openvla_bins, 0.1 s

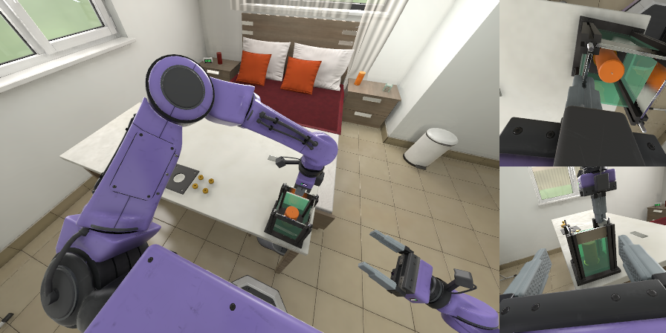R 330 227 460, -77 -51 37, 63 -60 49, 94. L 176 86 596, 0 63 78, -42 70 -57, 4. Base. Camera 688, 0 -63 -77

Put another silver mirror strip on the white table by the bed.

128 128 128 128 128 128 255 128 127 126 128 127 128 12 128 128 128
